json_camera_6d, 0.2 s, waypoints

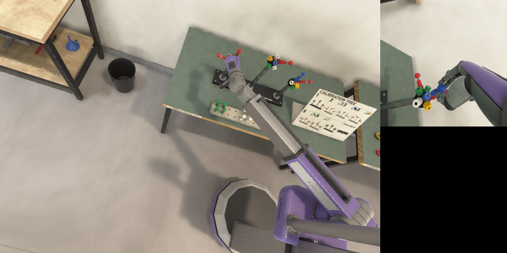R 232 -367 1204, 27 -32 91, -37 -91 -21, 16, tips 15 32 121, 24 63 123, 6 64 122, -8 29 64, -17 31 56. Base. Camera 1960, 20 -33 -92
{"arm": {"position": [0.232, -0.367, 1.204], "rotation": [-0.892, 0.276, 0.358, -0.366, -0.906, -0.214], "gripper": 0.016, "thumb": [0.015, 0.032, 0.121], "index": [0.024, 0.063, 0.123], "middle": [0.006, 0.064, 0.122], "ring": [-0.008, 0.029, 0.064], "little": [-0.017, 0.031, 0.056]}, "base": [0.000, 0.000, 0.000]}

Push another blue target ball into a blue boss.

{"arm": {"position": [0.235, -0.369, 1.211], "rotation": [-0.895, 0.272, 0.352, -0.359, -0.910, -0.208], "gripper": 0.002, "thumb": [0.019, 0.060, 0.109], "index": [0.021, 0.048, 0.118], "middle": [0.005, 0.050, 0.116], "ring": [-0.008, 0.029, 0.063], "little": [-0.017, 0.031, 0.056]}, "base": [0.000, 0.001, 0.000]}
